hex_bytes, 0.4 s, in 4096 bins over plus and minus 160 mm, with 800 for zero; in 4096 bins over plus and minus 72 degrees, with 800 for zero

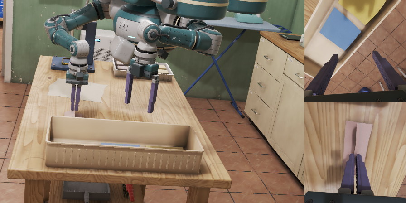R -202 686 1660, 0 100 0, -99 0 -14, 4. L 31 525 1360, 0 100 0, 80 0 -60, 80. Camera 752, 5 35 93, 99 -14 0

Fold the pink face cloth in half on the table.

7FA712941800800800EE8800800800800800800000
